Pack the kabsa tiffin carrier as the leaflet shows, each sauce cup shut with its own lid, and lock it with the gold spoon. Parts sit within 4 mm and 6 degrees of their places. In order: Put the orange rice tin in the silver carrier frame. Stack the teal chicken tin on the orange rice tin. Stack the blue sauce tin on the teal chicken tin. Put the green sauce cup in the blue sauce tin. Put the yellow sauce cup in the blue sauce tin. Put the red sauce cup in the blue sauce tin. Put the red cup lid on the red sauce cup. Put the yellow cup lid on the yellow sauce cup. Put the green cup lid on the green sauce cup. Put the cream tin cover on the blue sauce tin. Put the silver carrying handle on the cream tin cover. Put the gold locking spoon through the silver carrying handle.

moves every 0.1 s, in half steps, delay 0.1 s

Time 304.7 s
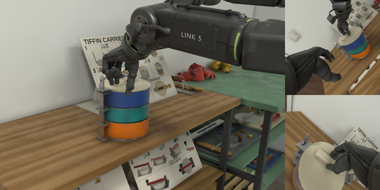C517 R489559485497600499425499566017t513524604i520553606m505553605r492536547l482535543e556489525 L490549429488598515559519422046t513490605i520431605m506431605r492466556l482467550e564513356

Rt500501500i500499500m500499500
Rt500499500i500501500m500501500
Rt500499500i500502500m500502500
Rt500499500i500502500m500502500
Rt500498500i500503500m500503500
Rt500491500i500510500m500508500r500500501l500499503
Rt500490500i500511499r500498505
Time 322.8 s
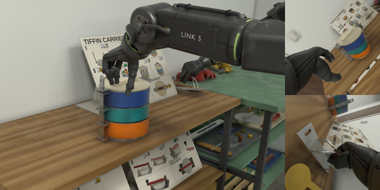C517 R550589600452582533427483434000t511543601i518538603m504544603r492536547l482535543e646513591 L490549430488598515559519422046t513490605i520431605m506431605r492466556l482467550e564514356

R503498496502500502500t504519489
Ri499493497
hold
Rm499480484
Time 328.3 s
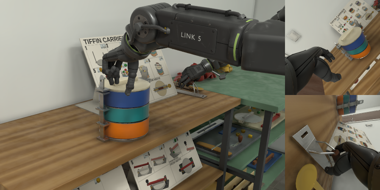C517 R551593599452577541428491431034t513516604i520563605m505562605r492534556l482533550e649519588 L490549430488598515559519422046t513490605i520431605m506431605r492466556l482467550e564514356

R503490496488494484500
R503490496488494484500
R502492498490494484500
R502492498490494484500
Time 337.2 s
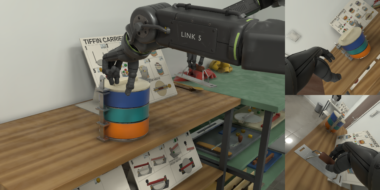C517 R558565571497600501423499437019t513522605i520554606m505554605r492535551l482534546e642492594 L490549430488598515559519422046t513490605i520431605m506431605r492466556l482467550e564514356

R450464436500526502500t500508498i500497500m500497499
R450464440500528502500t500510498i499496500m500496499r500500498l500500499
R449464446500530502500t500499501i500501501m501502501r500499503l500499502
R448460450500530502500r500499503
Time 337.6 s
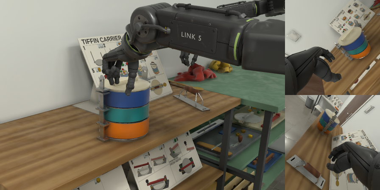C517 R549560560497600502414499449012t513527603i520552605m505552604r492535553l482533547e638504593 L490549430488598515559519422046t513490605i520431605m506431605r492466556l482467550e564514356

R448458452500530502500r500499503
R448458452500528502500r500500501l500500501
R450460453500528500500
R450458453500528500500e415544474
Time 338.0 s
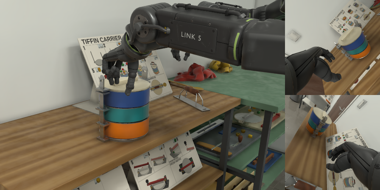C517 R539552551497600502406498466016t513525605i520554606m506554605r492533555l482533549e629517591 L490549430488598515559519422046t513490605i520431605m506431605r492466556l482467550e564514356

R450456453500528500500e412520478
R452454453500528502500e414496482
R456454455500528502500e415482484
R458452456500528502500e417470484
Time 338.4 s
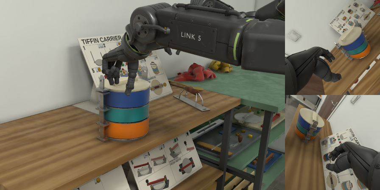C517 R531546544498600502402498480016t513525605i520554606m506554605r492534555l482533550e614522587 L490549430488598515559519422046t513490605i520431605m506431605r492466556l482467550e564514356

R460452456500528500500e419448487
R462452454500526500500e423418489
R464452455500528500500e427398490
R466456453500528502500e432390484
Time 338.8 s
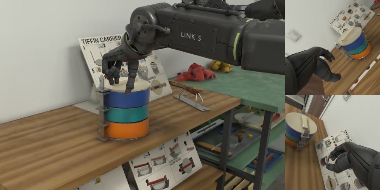C517 R523539537498600502400498497016t513525605i520554606m506554605r492534555l482533550e601515585 L490549430488598515559519422046t513490605i520431605m506431605r492466556l482467550e564514356

R466460453500528502500e433392474
R465466449500528502500e433394462 Le498502502
R465472445500528500500e432398450
R466480439500528500500e432408440
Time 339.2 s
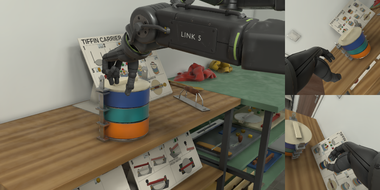C517 R516531528498600503401498515016t513525605i520554606m506554605r492534555l482533550e589497581 L490549430488598515559519422046t513490605i520431605m506431605r492466556l482467550e564514356

R468484437502528500500e435416430
R467490433502528502500e435426420
R465496432500528502500e438434412
R463496432500528502500e442440407
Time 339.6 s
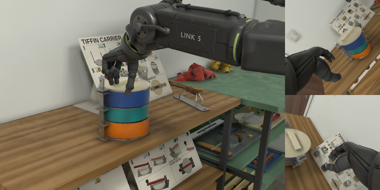C517 R510529517499600504405498531016t513525605i520554606m506554605r492534555l482533550e578482570 L490549430488598515559519422046t513490605i520431605m506431605r492466556l482467550e564514356

R461498432500528500500e447446400
R460500428500528500500e451450390
R459500421500528500500e455456378
R461500422500526502500e461460375
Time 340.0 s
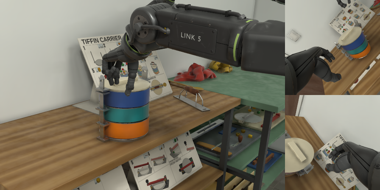C517 R503529505500600504412498547016t513525605i520554606m506554605r492534555l482533550e569472554 L490549430488598515559519422046t513490605i520431605m506431605r492466556l482467550e564514356

R462500426500526502500e469468376
R467502437500522502500e477480388
R469506447500520502500e482494400
R470506453500516502500
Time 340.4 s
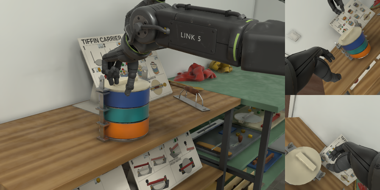C517 R496529494500600504419498558016t513525605i520554606m506554605r492534555l482533550e563466534 L490549429488598515559519422046t513490605i520431605m506431605r492466556l482467550e564514356

R472508458500514502500
R478510467e483536451
R487512478500506502500
R493512491
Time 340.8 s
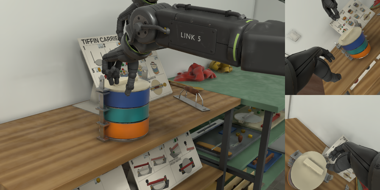C517 R491531486501600504425498566016t513525605i520554606m506554605r492534555l482533550e560468521 L490549430488598515559519422046t513490605i520431605m506431605r492466556l482467550e564514356

R498510498
hold
hold
R504500503
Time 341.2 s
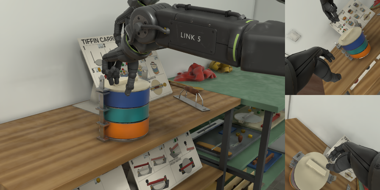C517 R489533483500600504426498567016t513525605i520554606m506554605r492534555l482533550e559471519 L490549430488598515559519422046t513490605i520431605m506431605r492466556l482467550e564514356

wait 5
R503498505
hold
hold
hold
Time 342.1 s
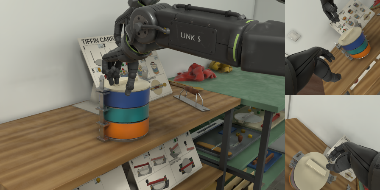C517 R489533484500600504426498567016t513525605i520554606m506554605r492534555l482533550e559471520 L490549429488598515559519422046t513490605i520431605m506431605r492466556l482467550e564514356

hold
hold
R504500503
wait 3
R505498505t500498500i500502500m500502500
R507498509500498500500t500492500i500507500m500507500e496508512
R512498516500496500500t500489500i500510500m500510500
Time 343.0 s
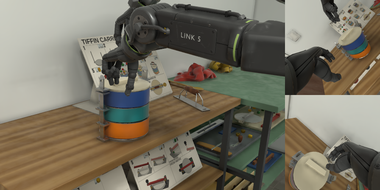C517 R489533484500600504426498567017t513525605i520554606m506554605r492534555l482533550e559471520 L490549430488598515559519422046t513490605i520431605m506431605r492466556l482467550e564514356

R517498523500492500500e504490527
R524500534498490500500e513472534
R528498542498488500500e520460541
R533500555498484500500
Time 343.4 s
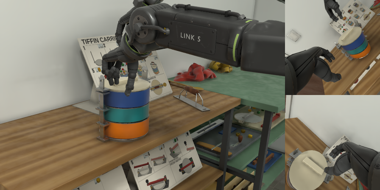C517 R492533488500600503423498564037t513514605i520564606m506564605r492534555l482533550e560469525 L490549430488598515559519422046t513490605i520431605m506431605r492466556l482467550e564514356

R535500564498482500500
R538502572498478498500e531478581
R540502574496478497500
R542504573496478497500e536496590
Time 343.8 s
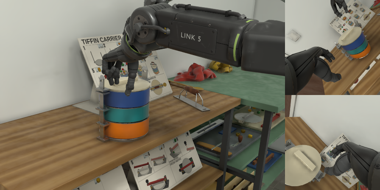C517 R497534498499600502416498555038t513514605i520564606m506564605r492534555l482533550e564463536 L490549430488598515559519422046t513490605i520431605m506431605r492466556l482467550e564514356

R543504567496476497500
R543510565498476500500
R545514565498474500500
R545518565500474500500
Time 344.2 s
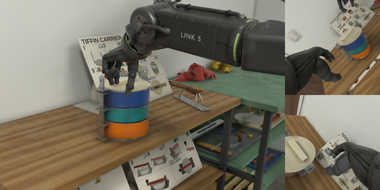C517 R504535509500600500410499543038t513514605i520564606m506564605r492534555l482533550e571463552 L490549430488598515559519422046t513490605i520431605m506431605r492466556l482467550e564514356

R546520563500472498500
R546522561500472498500
R546524559500472498500e554538578
R544528559500472500500e556550579
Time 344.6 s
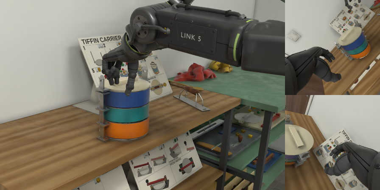C517 R511538520500600500404500527038t513514605i520564606m506564605r492534555l482533550e580465565 L490549430488598515559519422046t513490605i520431605m506431605r492466556l482467550e564514356

R543530556500472500500
R543530556500472500500e561556569
R543528556500472500500
R545528555500472498500e569554558
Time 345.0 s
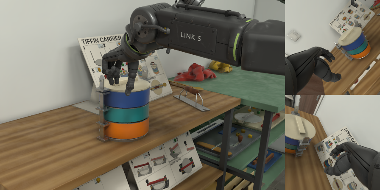C517 R518543529500600501401500511038t513514605i520564606m506564605r492534555l482533550e590473578 L490549430488598515559519422046t513490605i520431605m506431605r492466556l482467550e564514356

R545530553498472500500e571554552
R547534551500472500500
R547536551500472500500
R550538547500474500500e572544532
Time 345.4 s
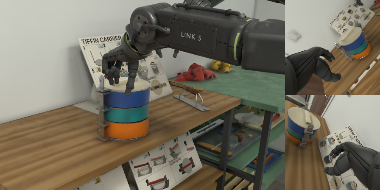C517 R526549538500600500400500494038t513514605i520564606m506564605r492534555l482533550e602482587 L490549430488598515559519422046t513490605i520431605m506431605r492466556l482467550e564514356

R550540545500476500500
R550542543500478500500
R548544543500478498500e560536517
R552546544500478498500
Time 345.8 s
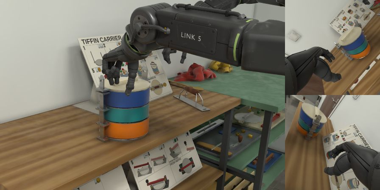C517 R534556546499600500402499480038t513514605i520564606m506564605r492534555l482533550e614489592 L490549430488598515559519422046t513490605i520431605m506431605r492466556l482467550e564514356

R554548544500478498500
R559548543500478500500
R559550541500478500500
R555554538500478500500
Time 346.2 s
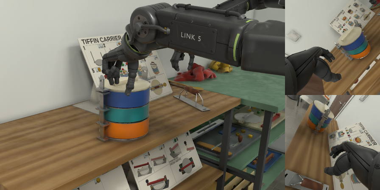C517 R543564553500600500405500467038t513514605i520564606m506564605r492534555l482533550e626494594 L490549430488598515559519422046t513490605i520431605m506431605r492466556l482467550e564514356

R547560537500480500500
R536564531500486500500
R525562522500490500500
R516556514500494500500e494514499 Le497500504
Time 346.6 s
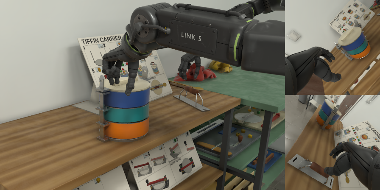C517 R550573559500600500409500458038t513514605i520564606m506564605r492534555l482533550e633497594 L490549430488598515559519422046t513490605i520431605m506431605r492466556l482467550e564514356

R513548508500494500500
R511540506
R509532505
R508524503
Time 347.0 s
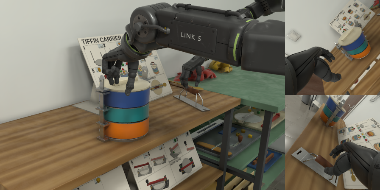C517 R552582561500600500411500455038t513514605i520564606m506564605r492534555l482533550e632499594 L490549430488598515559519422046t513490605i520431605m506431605r492466556l482467550e564514356

R504516503500498500500
hold
hold
hold
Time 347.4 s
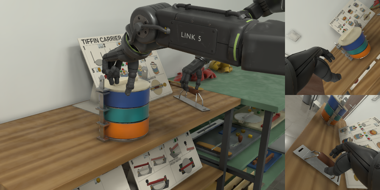C517 R553585561500600500411500454038t513514605i520564606m506564605r492534555l482533550e631500594 L490549430488598515559519422046t513490605i520431605m506431605r492466556l482467550e564514356

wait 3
R502500498
R501500496
hold
hold
R502498498
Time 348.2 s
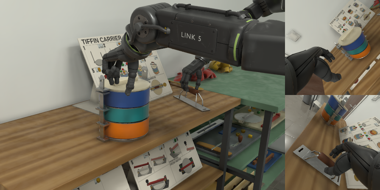C517 R553586561500600500411500454038t513514605i520564606m506564605r492534555l482533550e630500594 L490549430488598515559519422046t513490605i520431605m506431605r492466556l482467550e564514356

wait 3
R502502498
R502504498
R502508498
R502510498
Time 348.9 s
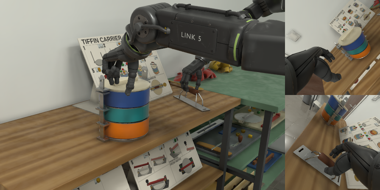C517 R553586561500600500411500454038t513514605i520564606m506564605r492534555l482533550e630500594 L490549430488598515559519422046t513490605i520431605m506431605r492466556l482467550e564514356

R502510498
R502510498
R502510498
R502508500
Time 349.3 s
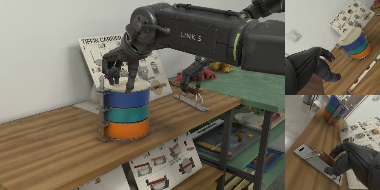C517 R553588561500600500411500454038t513514605i520564606m506564605r492534555l482533550e629501594 L490549430488598515559519422046t513490605i520431605m506431605r492466556l482467550e564514356

hold
R500502500
hold
hold
